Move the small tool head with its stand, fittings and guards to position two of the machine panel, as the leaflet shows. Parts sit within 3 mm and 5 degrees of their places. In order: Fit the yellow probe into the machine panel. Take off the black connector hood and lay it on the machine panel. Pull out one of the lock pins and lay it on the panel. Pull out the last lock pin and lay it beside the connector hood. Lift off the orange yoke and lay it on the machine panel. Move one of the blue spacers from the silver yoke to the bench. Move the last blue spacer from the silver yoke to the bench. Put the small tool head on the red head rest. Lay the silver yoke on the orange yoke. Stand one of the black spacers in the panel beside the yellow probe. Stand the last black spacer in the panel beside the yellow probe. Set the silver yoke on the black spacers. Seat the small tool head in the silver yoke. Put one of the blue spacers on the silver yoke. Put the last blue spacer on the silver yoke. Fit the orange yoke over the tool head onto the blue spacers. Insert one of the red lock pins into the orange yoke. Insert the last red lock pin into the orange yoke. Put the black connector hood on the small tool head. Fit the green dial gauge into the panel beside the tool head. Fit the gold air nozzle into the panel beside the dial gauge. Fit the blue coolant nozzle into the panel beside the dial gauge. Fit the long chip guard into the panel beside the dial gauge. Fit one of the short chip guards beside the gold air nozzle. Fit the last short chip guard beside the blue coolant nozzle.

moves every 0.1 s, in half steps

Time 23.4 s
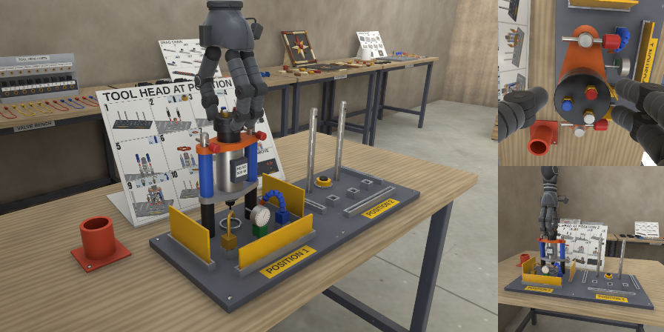C521 R491544423501600500566500425066t500455677i515543678m485543678e595422421

R499496498
Rt500504500i500496500m500496500
R500500500t500512500i500488500m500488500
Rt500512500i500488500m500488500
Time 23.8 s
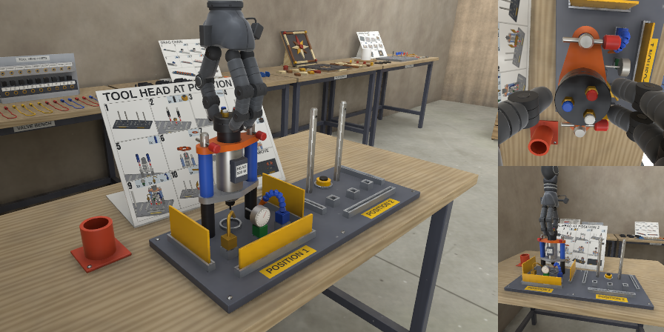C521 R491544423501600500566500425052t500462677i515537678m485537678e595422421

Rt500503500i500498500m500498500
R501498497t500503499i500498499m500498499
Rt500508497i500494498m500495498
Rt500512497i500491498m500491498
hold
Rt500511497i500490498m500491498
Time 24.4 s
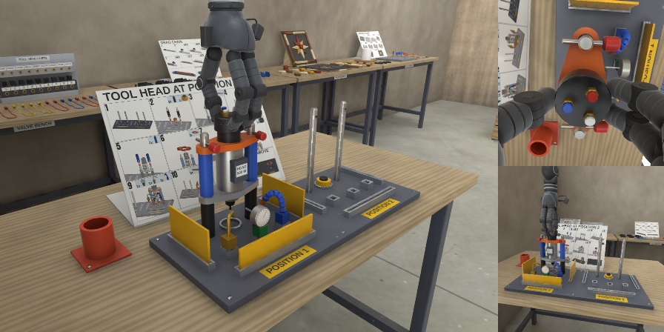C521 R492544423500600500566500425047t500465676i515535678m485534678e595422421

R498494496
R498476496
R500458496
R510452493
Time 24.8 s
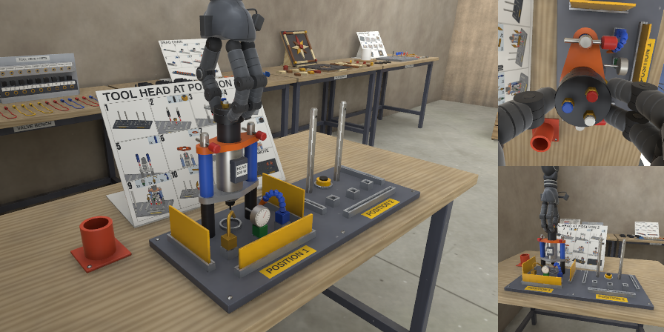C521 R492539423500600501566500425047t500465676i515535678m485534677e596420420

R526456489
R558464483
R589474479e585482508
R618494484e609494513
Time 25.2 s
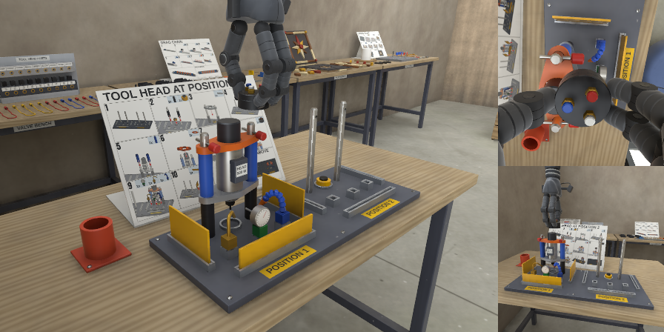C521 R506533420500600501566501425047t500465676i515535678m485534677e608416420

R629516490e618510515
R629546499e614532519
R615566507e601544520
R598590513e578558522
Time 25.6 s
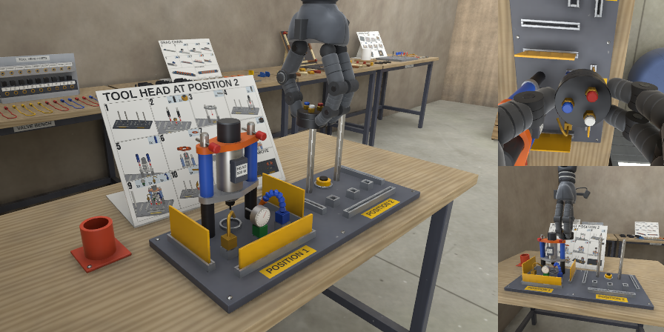C521 R532544421500600501566501425047t500465676i515535678m485534677e632420424

R581606514e563566522
R559620509e535574524
R538630501e516580526
R513630490e487580525
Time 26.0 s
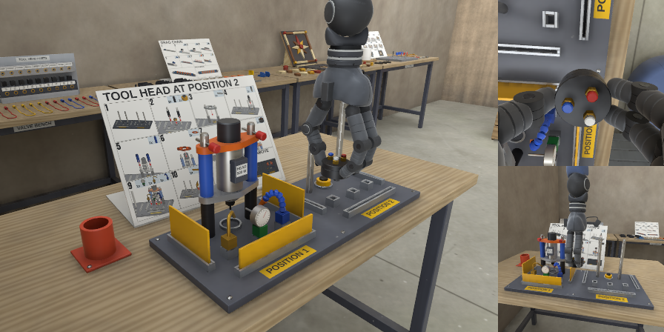C521 R543570423501600500566500425047t500465676i515535678m485534677e640434428

R496628482e467580524
R489608481e467570519
R492582486e475558513
R496554491e486542508
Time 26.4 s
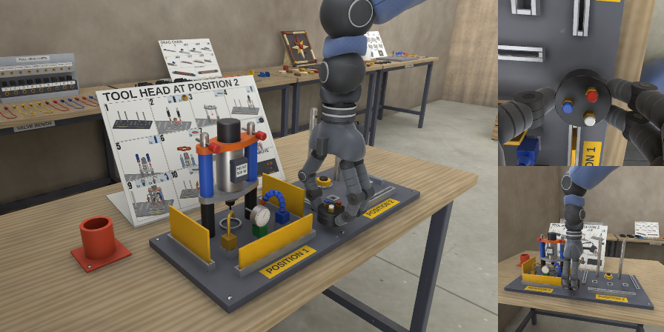C521 R542592420501600500566499425047t500465676i515535678m485534677e633448432

R499534494
R498516496
hold
hold
hold
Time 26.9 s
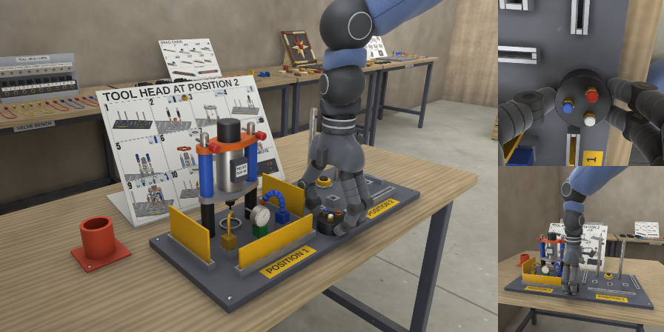C521 R542595420500600500566500425047t500465676i515535678m485534677e632452433

R499498498t500506499i500495499m500496499
R499496498t500499500i500499500m500499500
Rt500498500i500501500m500501500
R499492498t500497500i500503500m500503500
R498472496t500497500i500504500m500504500
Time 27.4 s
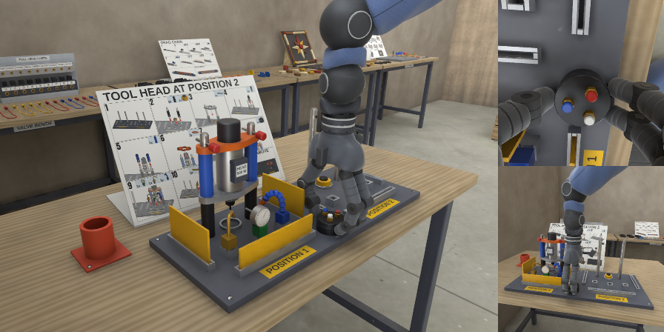C521 R542594420500600500566500425052t500462676i515537678m485536678e633452433

R501448497t500493500i500507500m500507500
R504422500e519456489
R508402503e528442485
R508380503e535432480
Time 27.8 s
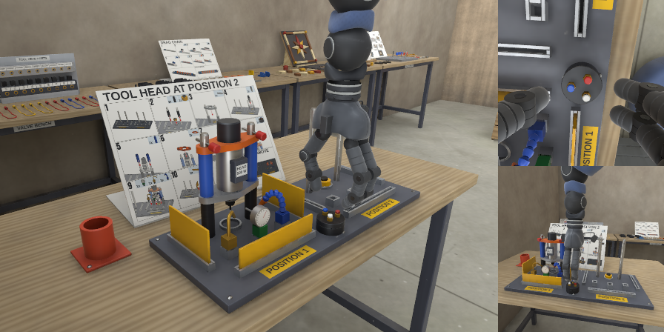C521 R543577420500600501566501425064t500456676i515542678m485542677e637442431

R501368502499498498500e530428478
R478368490505486496500e494422476
R454380475512472492500m500501501e449416475
R425396459521456488500e399412471
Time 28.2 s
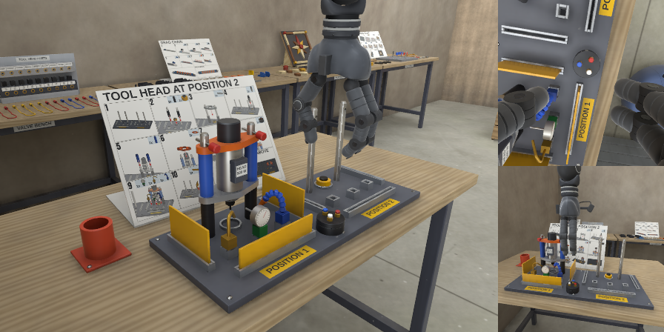C521 R537552418502600507576503435065t500456676i515543678m485543678e636426426

R408414451527444486500e368416465
R403438449527440481500e351442466
R407458454523442479500e352458464
R409474458522444477500e350462454
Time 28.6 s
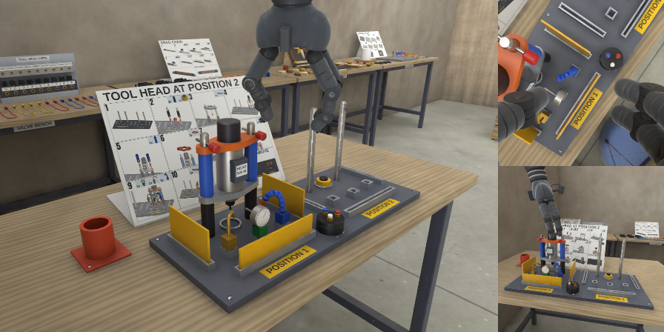C521 R517540410508596526596499473065t500456676i515543678m485544678e607411418

R411486463521450478500e350468445
R408496462521452478500
R406506466520454476500
R405524470519456474500
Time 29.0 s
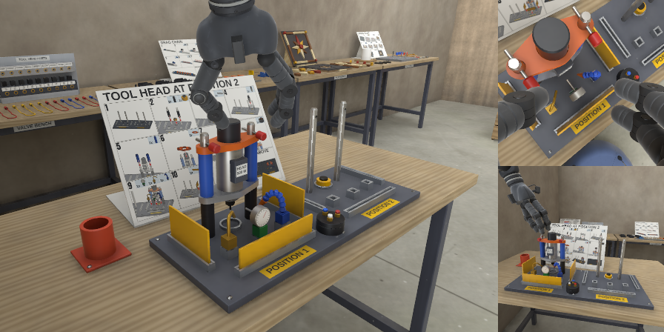C521 R498540403512590542598483506065t500456676i515543678m485544678e576406405

R409538477516462477500e357518431
R431542487512474483500e392508435
R458536495507484490500e425500446
R484518498503492497500e466498474
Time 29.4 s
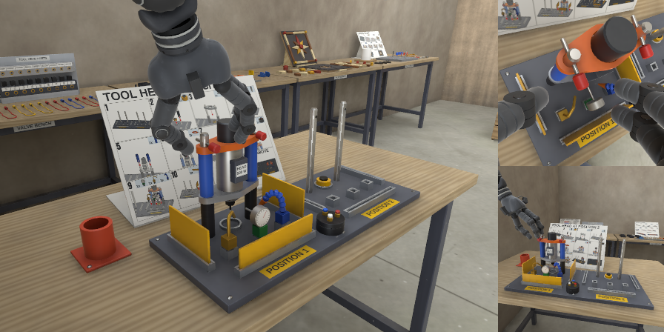C521 R485548402515585551593471521065t500456676i515543678m485543678e552407391

hold
hold
R502498499501500502500
hold
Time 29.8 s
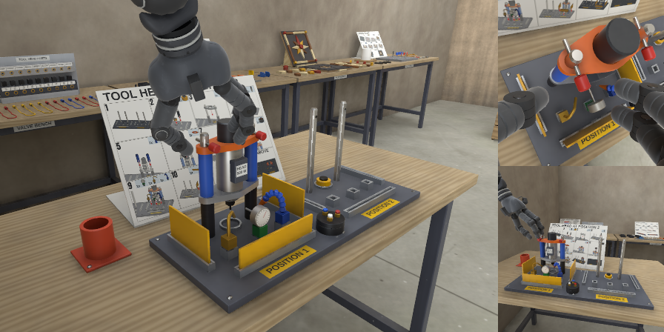C521 R485548402514585551593471522065t500456676i515543678m485543678e550407390

hold
R499498498t500505501i500494501m500494500e498498495
R499500498t500512501i500488501m500488500e493490485
R499500498i500488500m500488499e492486482
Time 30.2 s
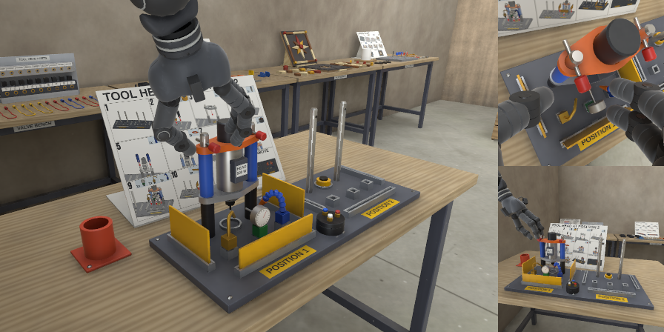C521 R485548402514585552593471522050t500463677i515535679m485536678e550405389

R500502500t500512500i500487500m500487500e492490486
R505516511t500512500i500488500m500488500e493506499
R505528520t500503499i500498499m500499500
R505524515t500507498i500495499m500495499
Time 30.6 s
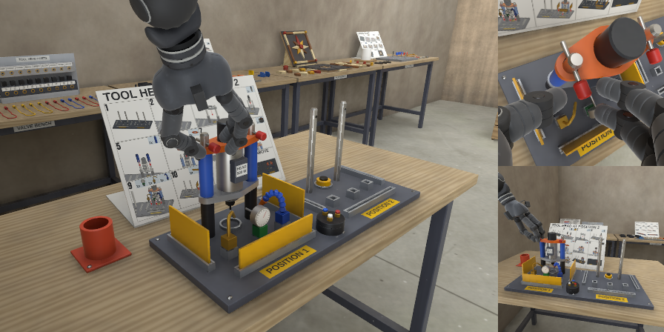C521 R486553405514585551593471522030t500474677i515525678m485526678e549405388

Rt500502500i500499500m500499500
R500498496t500506499i500495499m500494499
Rt500508498i500493498m500493498
Rt500500501i500499500m500499500
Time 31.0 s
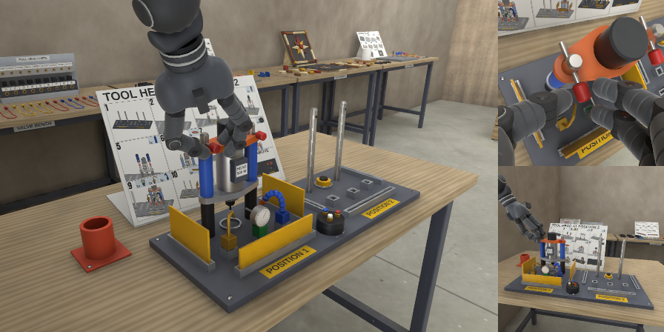C521 R486553405514585551593472522016t500481675i515519677m485520677e549406388

Rt500502500i500498500m500498500
Rt500501501i500498501m500498501
R499500498t500503501i500497501m500497501
Rt500503501i500497501m500497501
Rt500504500i500496500m500496500
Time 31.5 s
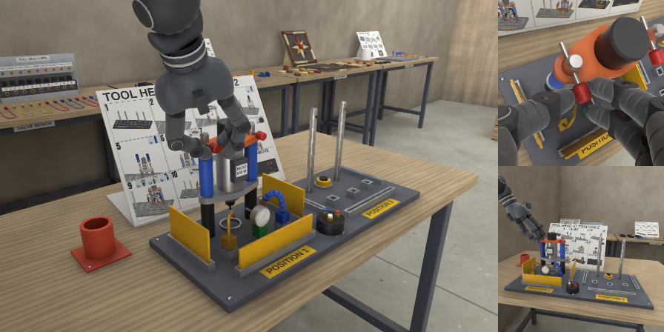C521 R486554406514585551593472522013t500483677i515518678m485518678e549406388

Ri500495500m500495500
Ri500498499m500498499
Rt500506498i500495498m500497499
Rt500510496i500493497m500495498
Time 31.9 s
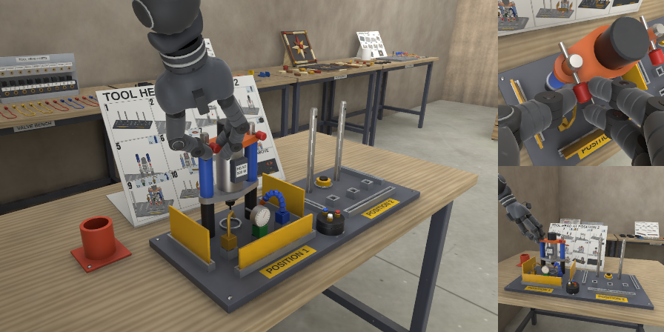C521 R486553405514585551593472522008t500485677i515516678m485514677e549406388

Ri500492497m500495498
Rt500509496i500490496m500494498
Rt500508497i500489496
Rm500498499
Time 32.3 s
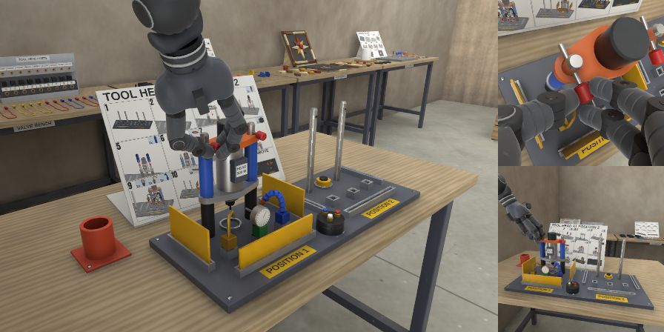C521 R486553406514585551593472522003t500487676i515517678m485508675e549406388

R498496496497500497500
R499496494496500495500t500507497
R503496492
R508498488499500498500t500506498m500501501
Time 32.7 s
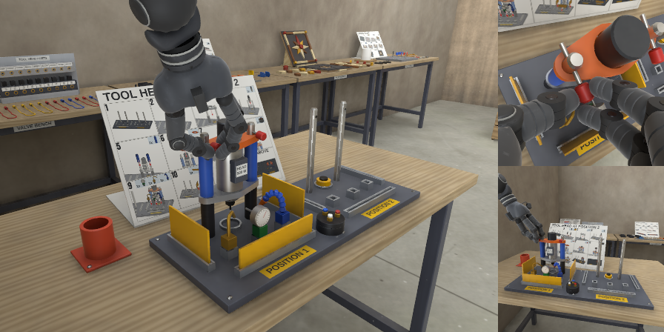C521 R487553405516585550593470522002t500487676i515517678m485507675e549406388

R511496482
R516498477
R518498477
R520498476i500490497
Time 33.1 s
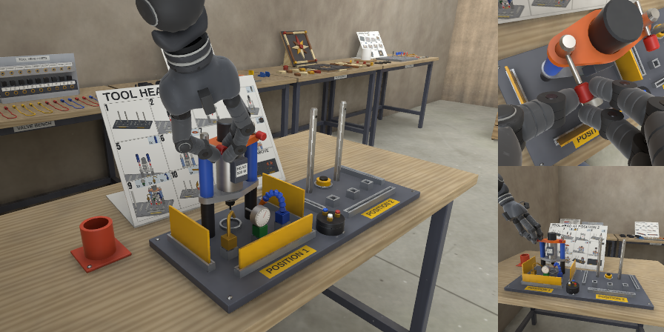C521 R490553401516585550593470522003t500487676i515517678m485508676e550405389

R520498476t500505498i500491497m500501500
R515498480
R506498489i500492497
Rt500504498i500491497
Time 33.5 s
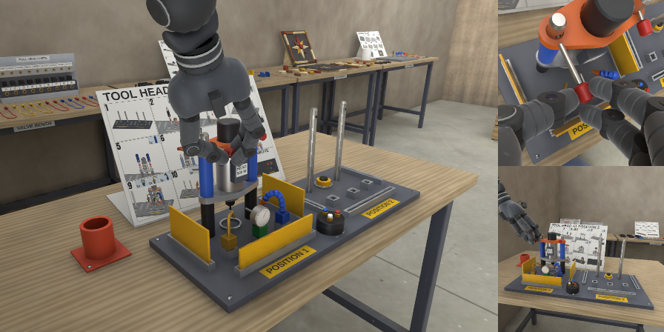C521 R493553398516585550593470522004t500487676i515517678m485509676e550405389

hold
Rt500505498
R511498495t500506498i500491497
R530498493
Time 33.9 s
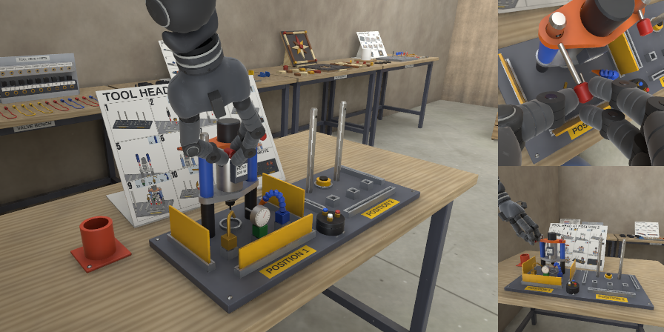C521 R493553398516585549593470522004t500486676i515516678m485509676e551404389

R559502500e534492522
R590510514498500501500e558492537
R609520538495502502500e588500559
R612526564491502504500
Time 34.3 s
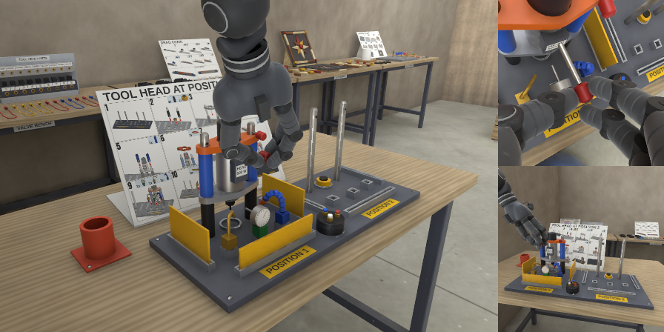C521 R510556401515586548593471522004t500487676i515516678m485509676e563403396

R602528581490502507500
R589524591488502508500e645522579
R580520595486502508500t500505498e649522569
R578516596484502509500e659526560
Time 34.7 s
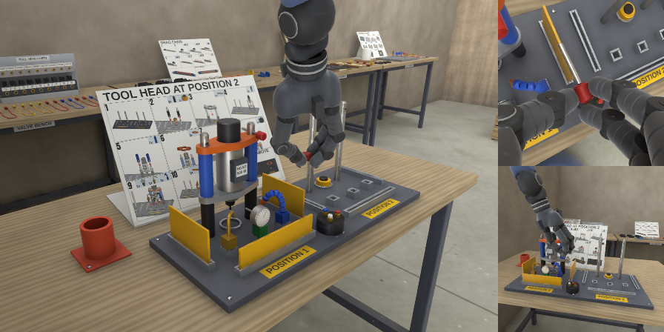C521 R530562420511591540595478524004t500487676i515516678m485509676e592406412

R579516594484502509500e662532552
R587520595483502510500e667540544
R591524595483502510500e662544534
R596530593481502511500e656550524
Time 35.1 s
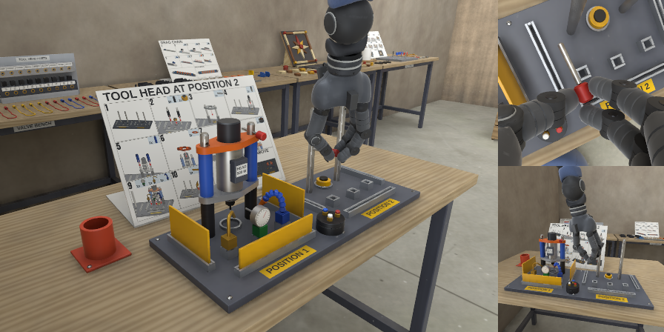C521 R548567440505596528596488524004t500487676i515516678m485509676e626413421

R596532591483504510500e643552517
R599538589483504510500e632558511
R599544585484502509500e617560507
R596552577486502508500e599566506
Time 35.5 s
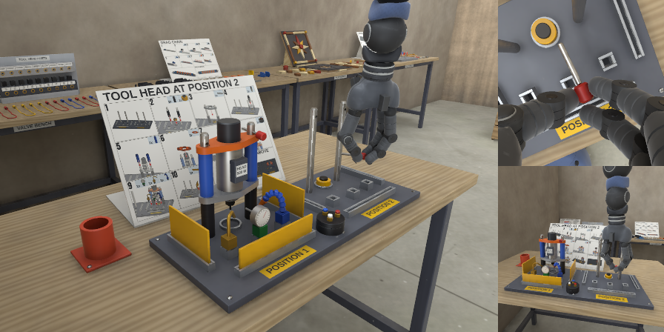C521 R569576459499599515597497523004t500487676i515516678m485509676e653424423

R589556572488502508500e591580507
R571556556492502506500e581596510
R553556540495502502500e564600511
R528546518e542586510
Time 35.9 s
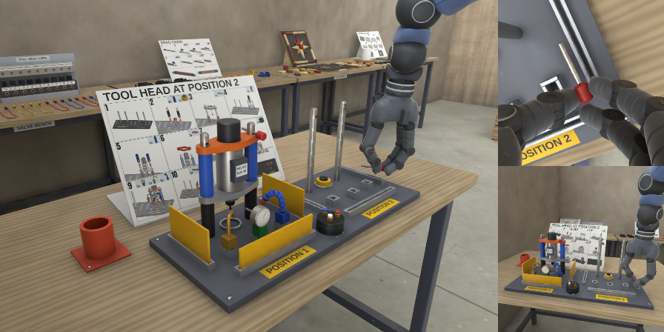C521 R584589471495600506598503522004t500487676i515516678m485509676e670441424

R509534505e521564508
R499518498e509538505
R497504497501500502500e505520502
hold
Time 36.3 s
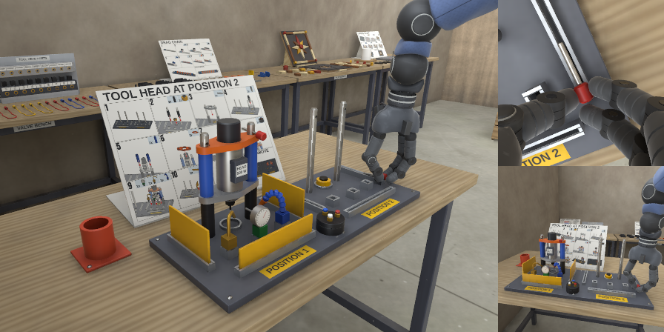C521 R586594472495600507598503522004t500487676i515516678m485509676e673449425

hold
Rt500503499i500493498e501512502
R498496496t500501499i500497499e505520502
R498494496t500499500i500501500m500501500e507522501
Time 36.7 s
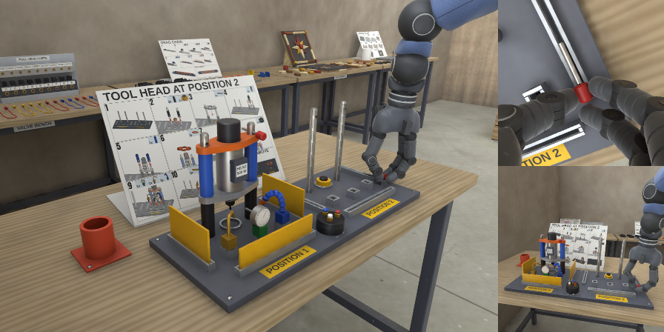C521 R586594472495600507598504521005t500486676i515517678m485509676e674451425

R498490496t500498500i500502500m500502500e509522500
R500474496t500497500i500503500m500504500e516518497
R501452493t500496500i500504500m500505500e525516493
R499424487t500494500m500507501e531518491
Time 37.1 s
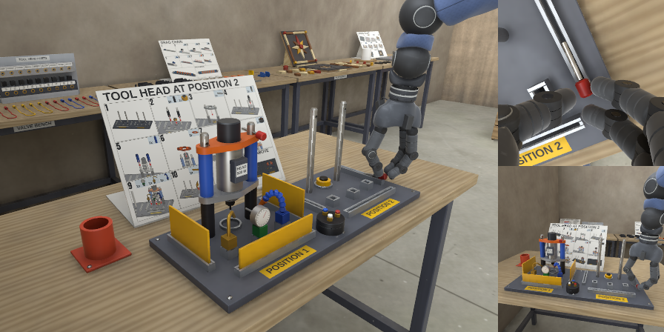C521 R585589472494600507598504522011t500483676i515520679m485513676e679454424

R492406482t500495500i500501500m500507502e528504490
R473392468e506474493
R453390455m500504501
R434400440
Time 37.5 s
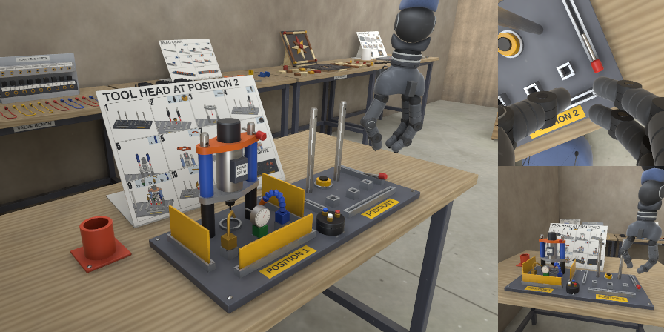C521 R581568466494600507598504522020t500478676i515521679m485519678e682450421

R421416432e449452510
R410430426e433446512
R406442428e422448513
R402456428
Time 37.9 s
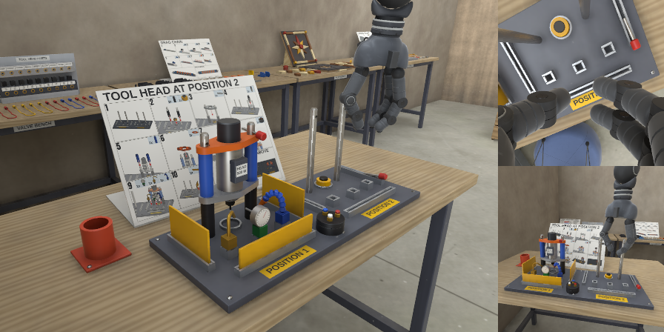C521 R563554452495600507598504521021t500478676i515521679m485521678e670439423

R395460429498500501500
R392466430494500520500
R391468433491500543500e538536501
R400474438489500558500e575560495
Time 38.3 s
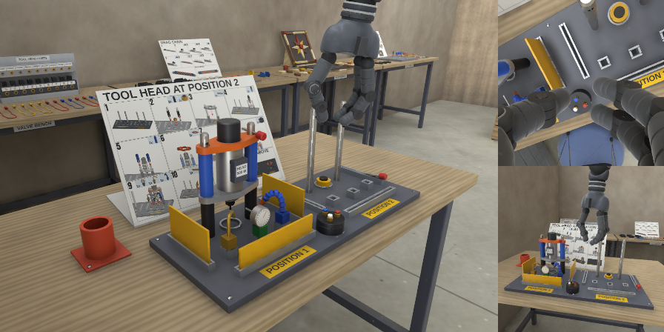C521 R541547438481598505596517521021t500478676i515521679m485521678e663438425

R399476440488498560500
R395486446490498542500e518570511
R398496454496500520500e459538521
R414508464
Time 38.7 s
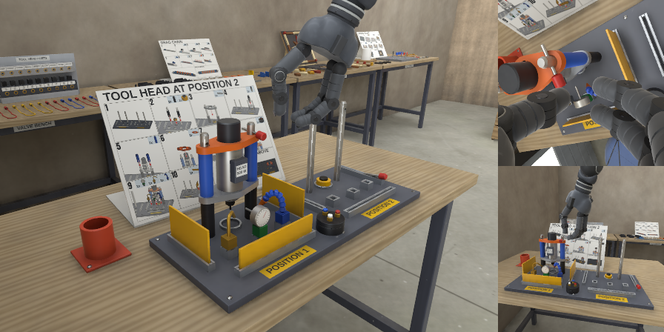C521 R518544427455589499588544520021t500478676i515521679m485521678e663448428

R444516477
R478510490
hold
hold
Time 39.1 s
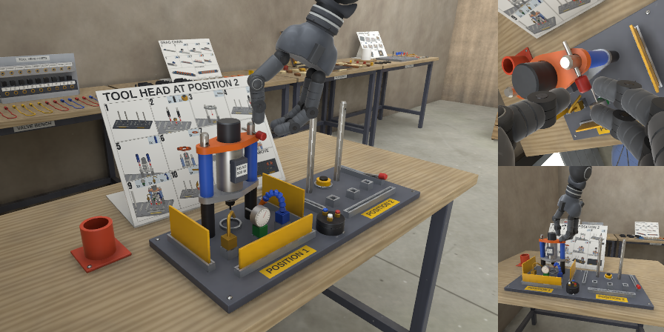C521 R511547425454589499587545519021t500478676i515521679m485521678e657449429

hold
hold
hold
R498498496
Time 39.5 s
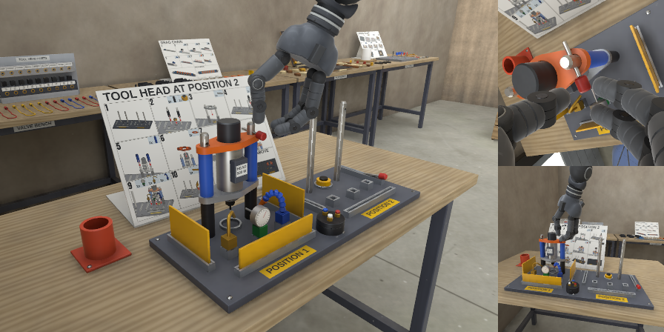C521 R511547425454589499587545519021t500478676i515521679m485521678e657450429

R498498496
hold
hold
R492510497
R487522495
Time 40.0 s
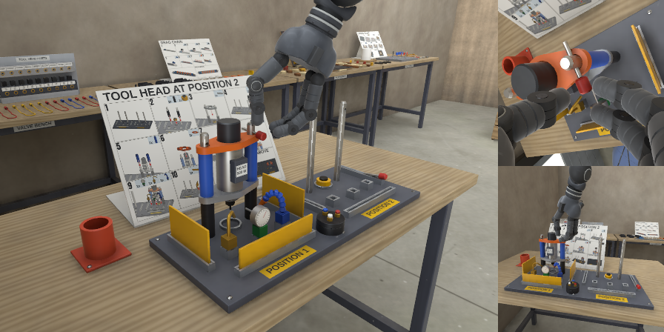C521 R510549424454589499587545519021t500478676i515521679m485521678e657450430

R484526494
R487520495500500500500
R491512495
hold
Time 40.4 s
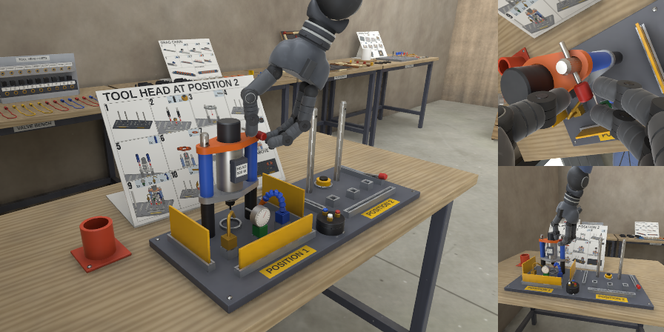C521 R508553424454589498587545519021t500478676i515521679m485521678e653453431

R498496496500500500500
hold
R499498498t500504500i500494499m500497500
Rt500505500m500496500
R499500498i500494499
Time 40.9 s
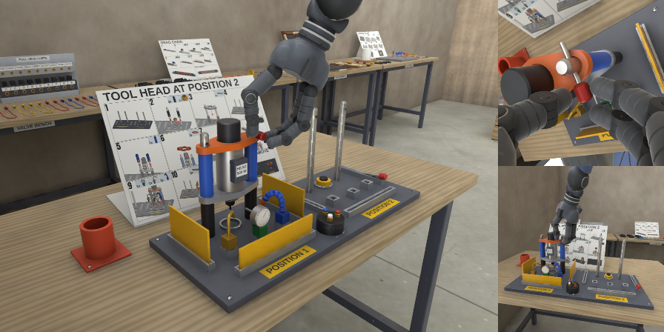C521 R508553424454589498587545519015t500481676i515517678m485519678e653453431

Rt500505500i500495500m500496500
Ri500501500m500496500
Rt500499500i500501500m500496500
Rt500502499i500497499m500499500
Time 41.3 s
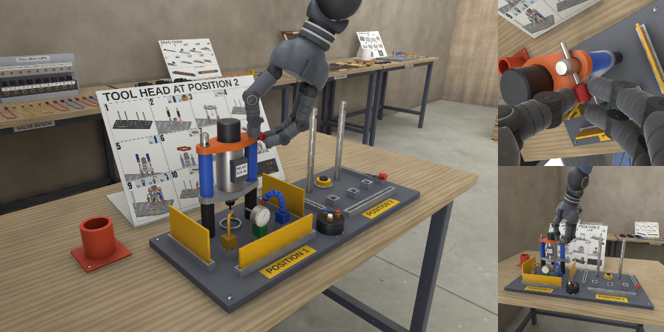C521 R508553424454589498587545519010t500483677i515516678m485514678e653453431

Rt500506498i500493498m500498499
Rt500511496i500491497m500495498
Ri500491497
Rt500510496i500490497m500496498
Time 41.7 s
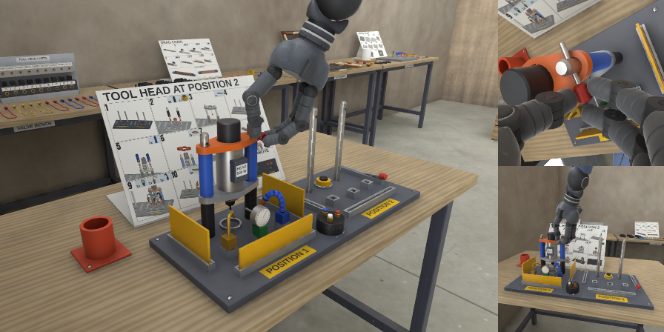C521 R508553424454589498587545519005t500486676i515515678m485510676e653453431

hold
hold
R498496496497500497500t500508497
R499494498496500495500
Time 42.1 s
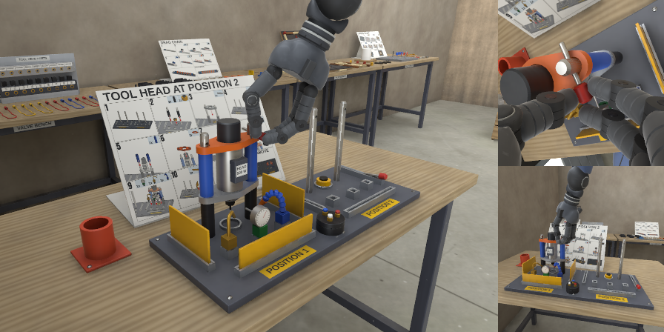C521 R508553424455589498587545519003t500486676i515515678m485509675e653453431

R502494495496500495500t500507497
R505496491m500500501
R510498484t500506498
R515498480m500501501
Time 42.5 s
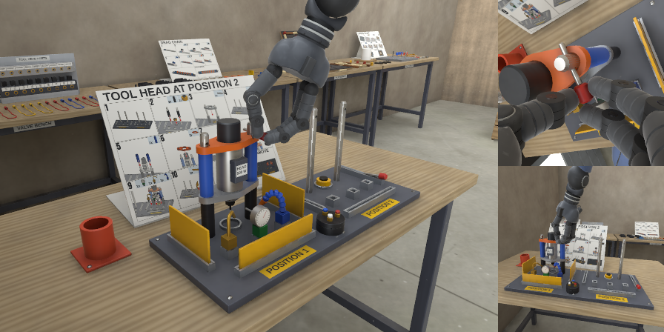C521 R509553423457590496588543518003t500487676i515516679m485509676e653452431

R518498477t500505498i500491497e518500496
R517496475m500501500e523498496
R519496474t500504498i500492497m500502500e518504496
R518498477e521506497
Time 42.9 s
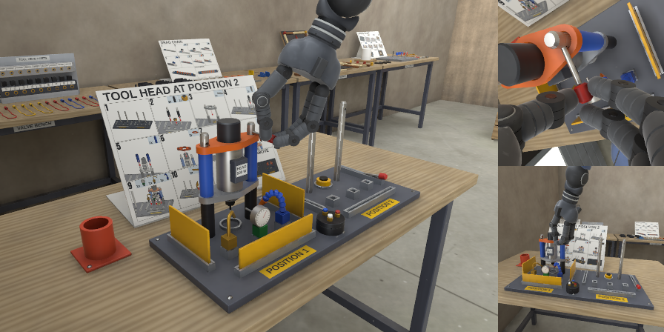C521 R513552419456590496588544518004t500486676i515516679m485510676e656452430

R510498484e514504498
Rt500505498i500491497e506504499
Rt500507497i500490496m500499499
Rm500498499
